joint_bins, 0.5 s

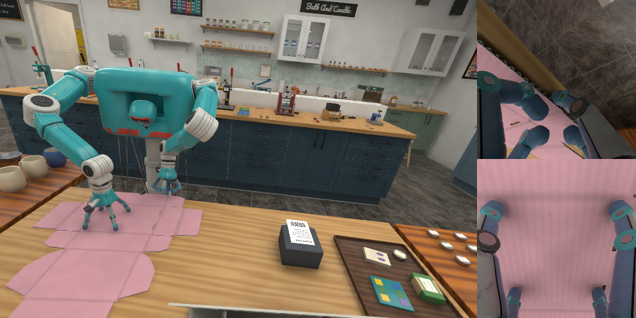R joints 78 13 -99 69 -94 61 24, 447 -19 813, 0 0 -100, -66 -75 0, 126, tips 0 -73 123, 73 0 123, 0 73 123, -73 0 123. L joints 79 22 -125 128 -151 76 -32, 263 138 807, 37 2 -93, -93 -6 -37, 8, tips 0 2 124, 19 0 91, 0 -19 91, -19 0 91. Torso joints 517. Base. Camera 1075 429 1387, -91 2 -41, -2 100 9

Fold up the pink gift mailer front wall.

128 128 128 128 128 128 128 255 128 128 128 128 128 128 128 128 128 128 128 128 135 133 131 133 133 126 125 0 128 126 127 128 128 128 128 128 128 128 128 128 128 128 128 128
